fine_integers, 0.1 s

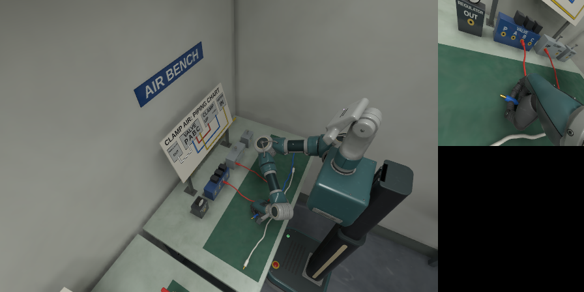R 297 129 -2, 7 14 -99, 88 -47 0, 0, tips 18 35 105, 19 56 108, 7 43 66, -9 40 59, -21 40 53. Base. Camera 124 609 1081, 41 -54 -74, -84 -54 -7
29696,12917,-182,-26160,-15661,-2058,0,1755,3526,10535,1865,5608,10755,657,4319,6575,-936,3986,5901,-2087,3975,5332,0,0,0

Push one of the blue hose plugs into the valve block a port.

30691,12677,1892,-26599,-15068,-2099,44,1985,5296,9563,2269,3824,9579,659,4366,6376,-994,4038,5691,-2074,4032,5169,-2,2,-1
